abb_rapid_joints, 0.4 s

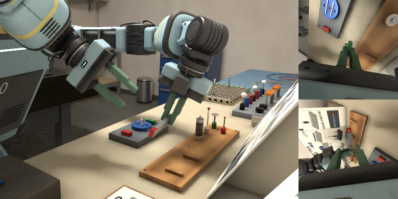R joints 147 22 -106 134 -126 83 21, 472 -41 158, 78 10 -62, -61 -8 -79, 37. L joints 121 4 -85 54 105 -108 -42, 554 34 94, -35 -1 -94, 94 -7 -35, 9. Torso joints 376. Camera 696 -588 310, -29 92 -26, 95 31 4
T_ROB_R: MoveAbsJ [147.1,21.9,-106.4,133.5,-125.8,82.9,21.2], vmax, fine, tool0;
T_ROB_R: g_MoveTo 37.4;
T_ROB_L: MoveAbsJ [121.2,4.4,-84.9,53.6,104.9,-107.9,-41.5], vmax, fine, tool0;
T_ROB_L: g_MoveTo 9.0;
Set_torso [376.4];

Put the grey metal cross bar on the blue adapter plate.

T_ROB_L: MoveAbsJ [123.8,4.0,-91.1,48.7,119.8,-111.8,-36.7], vmax, fine, tool0;
T_ROB_L: g_MoveTo 0.1;
